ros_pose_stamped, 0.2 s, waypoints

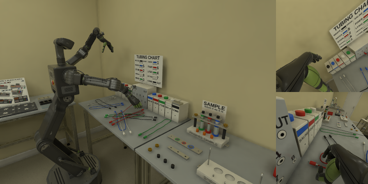R 576 -360 890, 44 -3 -90, -7 -100 0, 17, tips 17 25 106, 17 69 108, 6 44 74, -10 40 66, -21 39 60. L 518 104 1407, 0 0 -100, -100 0 0, 96, tips 15 12 123, 21 -106 124, 4 -106 125, -13 -107 122, -28 -104 102. Base. Camera -270 -1408 1445, 59 75 -28, 78 -62 -1
right_pose: {position: {x: 0.5757, y: -0.3597, z: 0.8904}, orientation: {x: 0.974, y: -0.034, z: 0.226, w: 0.007}}
right_gripper: {position: 0.0168}
right_thumb: {thumb_x: 0.0170, thumb_y: 0.0245, thumb_z: 0.1063}
right_index: {index_x: 0.0173, index_y: 0.0689, index_z: 0.1076}
right_middle: {middle_x: 0.0064, middle_y: 0.0437, middle_z: 0.0742}
right_ring: {ring_x: -0.0099, ring_y: 0.0399, ring_z: 0.0659}
right_little: {little_x: -0.0212, little_y: 0.0389, little_z: 0.0596}
left_pose: {position: {x: 0.5177, y: 0.1043, z: 1.4069}, orientation: {x: 0.707, y: -0.707, z: -0.001, w: 0.001}}
left_gripper: {position: 0.0960}
left_thumb: {thumb_x: 0.0150, thumb_y: 0.0120, thumb_z: 0.1231}
left_index: {index_x: 0.0211, index_y: -0.1056, index_z: 0.1242}
left_middle: {middle_x: 0.0040, middle_y: -0.1062, middle_z: 0.1253}
left_ring: {ring_x: -0.0126, ring_y: -0.1069, ring_z: 0.1215}
left_little: {little_x: -0.0282, little_y: -0.1044, little_z: 0.1022}
base: {forward: 0.0000, left: 0.0000, turn_left: 0.000}

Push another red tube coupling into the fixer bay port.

right_pose: {position: {x: 0.5897, y: -0.3613, z: 0.8735}, orientation: {x: 0.974, y: -0.017, z: 0.226, w: 0.003}}
right_gripper: {position: 0.0171}
right_thumb: {thumb_x: 0.0172, thumb_y: 0.0245, thumb_z: 0.1065}
right_middle: {middle_x: 0.0065, middle_y: 0.0439, middle_z: 0.0736}
right_ring: {ring_x: -0.0099, ring_y: 0.0399, ring_z: 0.0658}
right_little: {little_x: -0.0210, little_y: 0.0388, little_z: 0.0597}
left_pose: {position: {x: 0.5175, y: 0.1042, z: 1.4071}, orientation: {x: 0.707, y: -0.707, z: -0.001, w: 0.001}}
base: {forward: -0.0001, left: 0.0000, turn_left: 0.000}
